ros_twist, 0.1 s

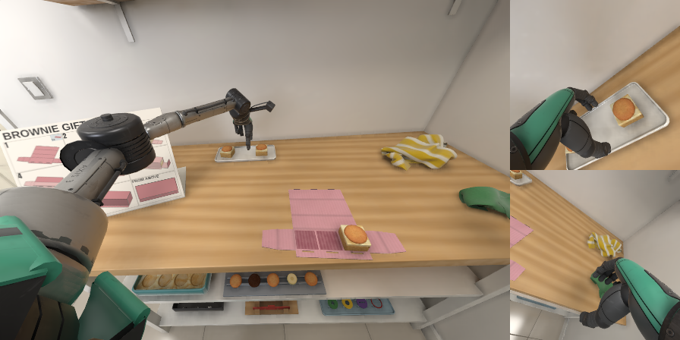R 530 -306 211, -1 0 -100, 95 32 -1, 69, tips 15 5 124, 21 88 126, 4 88 125, -12 89 122, -27 88 110. L 697 390 73, -1 1 -100, -88 -47 0, 71, tips 15 -4 124, 24 -89 125, 7 -89 125, -10 -40 66, -21 -39 59. Base. Head 28 30. Camera 143 42 414, 69 41 -60, 46 -88 -7

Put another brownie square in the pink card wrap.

right_twist: {linear: {x: 0.000, y: 0.000, z: 0.000}, angular: {x: 0.00, y: 0.00, z: 0.00}}
right_gripper: {position: 0.069}
right_thumb: {thumb_x: 0.000, thumb_y: 0.000, thumb_z: 0.000}
right_index: {index_x: 0.000, index_y: 0.000, index_z: 0.000}
right_middle: {middle_x: 0.000, middle_y: 0.000, middle_z: 0.000}
right_ring: {ring_x: 0.000, ring_y: 0.000, ring_z: 0.000}
right_little: {little_x: 0.000, little_y: 0.000, little_z: 0.000}
left_twist: {linear: {x: 0.070, y: -0.087, z: 0.000}, angular: {x: 0.04, y: -0.08, z: -0.09}}
left_gripper: {position: 0.071}
left_thumb: {thumb_x: 0.000, thumb_y: 0.000, thumb_z: 0.000}
left_index: {index_x: 0.000, index_y: 0.000, index_z: 0.000}
left_middle: {middle_x: 0.000, middle_y: 0.000, middle_z: 0.000}
left_ring: {ring_x: 0.000, ring_y: 0.000, ring_z: 0.000}
left_little: {little_x: 0.000, little_y: 0.000, little_z: 0.000}
cmd_vel: {linear: {x: 0.000, y: 0.000}, angular: {z: 0.00}}
head: {pan: 0.00, tilt: 0.00}
